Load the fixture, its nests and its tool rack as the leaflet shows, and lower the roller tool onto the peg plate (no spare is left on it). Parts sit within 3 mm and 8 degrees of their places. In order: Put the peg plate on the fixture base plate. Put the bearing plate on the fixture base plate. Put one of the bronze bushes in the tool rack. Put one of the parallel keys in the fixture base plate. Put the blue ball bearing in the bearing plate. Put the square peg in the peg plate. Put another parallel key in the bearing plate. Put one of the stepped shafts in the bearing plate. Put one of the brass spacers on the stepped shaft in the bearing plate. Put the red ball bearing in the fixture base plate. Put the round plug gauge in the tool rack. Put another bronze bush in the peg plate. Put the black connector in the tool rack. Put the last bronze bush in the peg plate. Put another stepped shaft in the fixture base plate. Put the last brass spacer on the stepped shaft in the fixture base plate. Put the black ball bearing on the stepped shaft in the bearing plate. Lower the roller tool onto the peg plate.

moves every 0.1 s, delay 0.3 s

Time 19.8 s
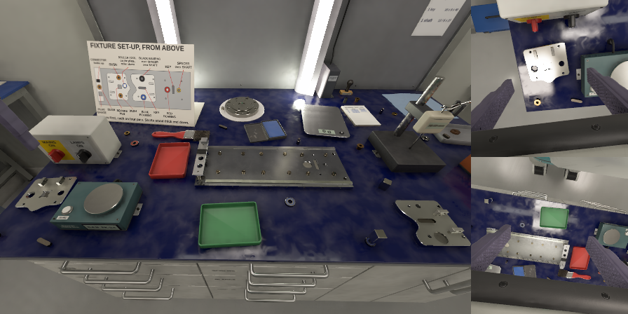C544 R502501290500600500400500499128e563470264 L361579333500600500600500504113e369523259 E500546

L497526507e503504506
L498522506500499500500
L498517505
L498514503500499500500
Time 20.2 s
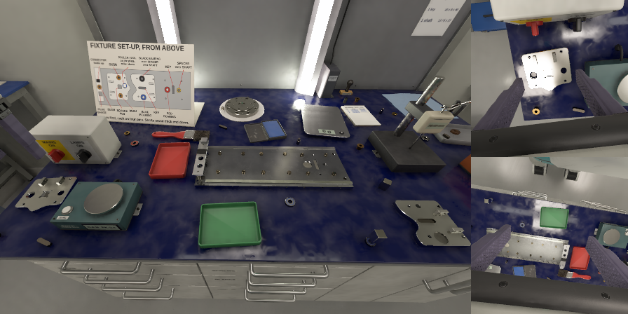C544 R502501290500600500400500499128e563470264 L360590335500600500600500507088e369526261 E500546

L498511501
hold
L500502500
hold
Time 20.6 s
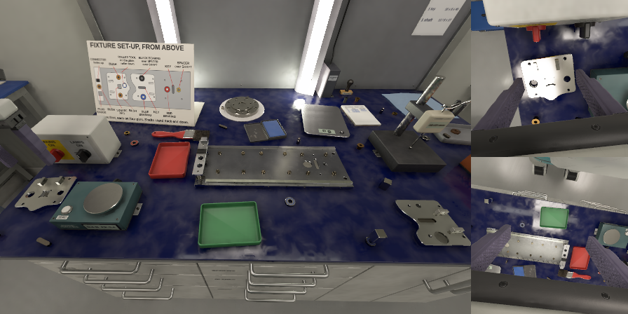C544 R502501290500600500400500499128e562470264 L359598337500600500600500508088e370527263 E500546

hold
L500502500501500500487
L499504500
L498508500
L498512500
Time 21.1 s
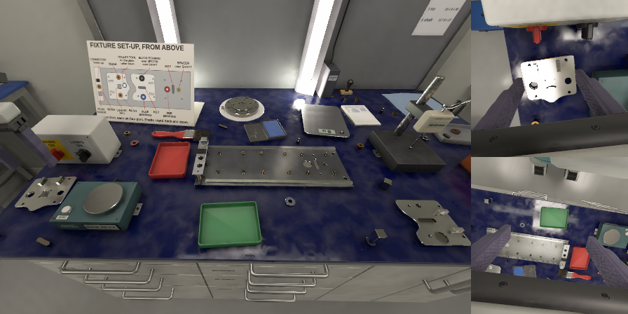C544 R502501290500600500400500499128e562470264 L359599337500600500600500509088e370528263 E500546

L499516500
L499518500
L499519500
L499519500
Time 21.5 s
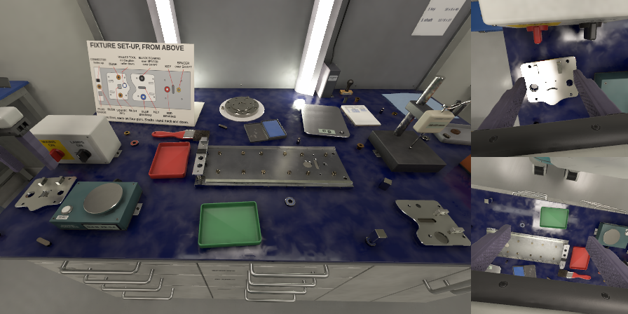C544 R502501290500600500400500499128e562470264 L358603337500600500600499509075e370529263 E500546

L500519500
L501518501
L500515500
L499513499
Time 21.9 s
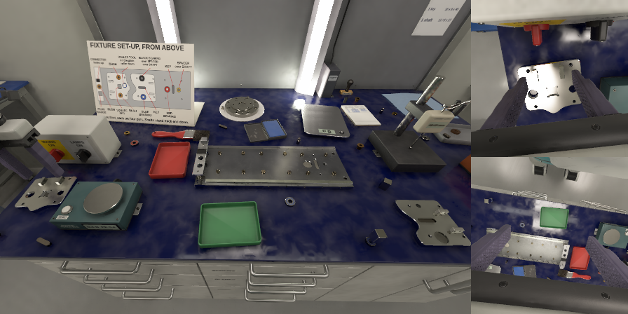C544 R502501290500600500400500499128e562470264 L358611337500600500600500509075e370532264 E500546

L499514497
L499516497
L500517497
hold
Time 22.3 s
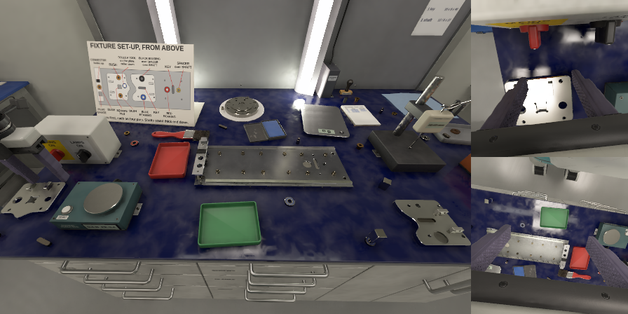C544 R502501290500600500400500499128e562470264 L358616338499600501600501509075e370535265 E500546

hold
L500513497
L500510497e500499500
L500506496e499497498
